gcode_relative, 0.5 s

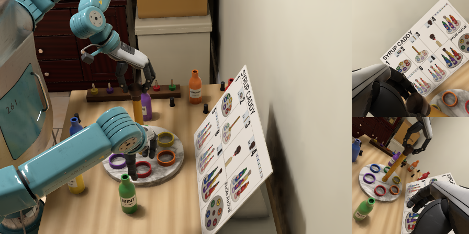R 510 -145 246, 0 0 -100, 11 99 0, 59, tips 15 10 124, 21 84 125, 4 84 125. L 422 118 262, 0 0 -100, -96 -27 0, 33, tips 16 -19 124, 24 -67 125, 6 -66 125. Base. Camera 789 -874 1026, -20 74 -64, 97 23 -4

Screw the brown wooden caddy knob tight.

T1 G91 G1 X0.0 Y0.0 Z0.0 A0.0 B0.0 C0.0 S59.8
T2 G91 G1 X-0.4 Y0.4 Z0.0 A0.0 B0.0 C-7.2 S18.2
T2 M100 (thumb) -1.1 2.9 1.4
T2 M100 (index) 0.0 -2.0 0.5
T2 M100 (middle) 0.2 -1.3 0.5
